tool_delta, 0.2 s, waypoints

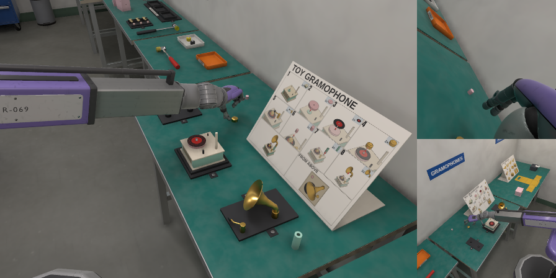R 83 629 980, 34 90 26, 38 -39 84, 71, tips 15 5 122, 24 90 123, 6 91 123, -8 31 78, -18 32 70. Base. Camera 692, 0 62 79, 100 1 0

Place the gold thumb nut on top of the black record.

R500500504504502500498t500503500i500498500m500499500r500500500l500500500 B500500500
